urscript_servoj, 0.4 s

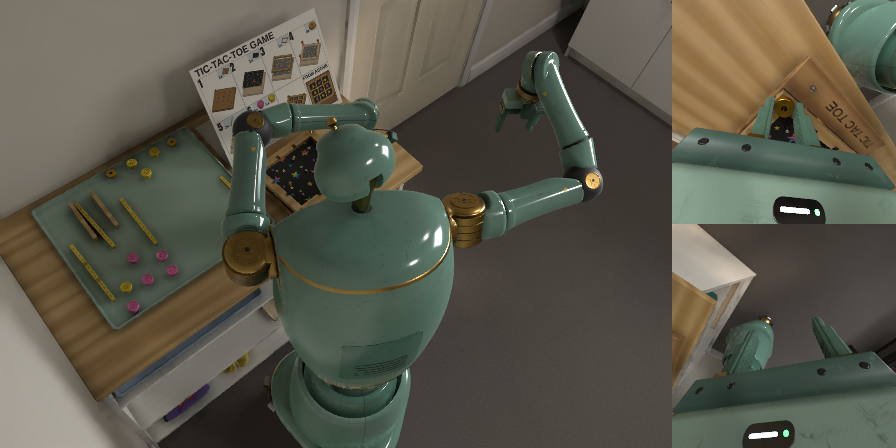R joints 81 88 -39 103 -153 158 -43, 405 -510 203, 0 0 -100, -17 -99 0, 75. L joints 116 -6 -102 84 129 -95 -3, 464 -100 61, 2 1 -100, -87 49 -1, 27. Torso joints 194. Base. Camera -499 257 1386, 50 -17 -85, -23 -97 5
servoj([1.4216, 1.5394, -0.6799, 1.8038, -2.6644, 2.7530, -0.7431]) # right
rq_move(81) # right
servoj([2.0161, -0.1032, -1.7723, 1.4590, 2.2551, -1.6532, -0.0538]) # left
rq_move(192) # left
set_torso([0.194])
set_base([0.000, 0.000, 0.0000])

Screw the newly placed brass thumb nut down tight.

servoj([1.4218, 1.5386, -0.6802, 1.8028, -2.6656, 2.7536, -0.7442]) # right
servoj([2.0130, -0.1044, -1.7696, 1.4537, 2.2561, -1.6580, -0.0680]) # left
rq_move(205) # left
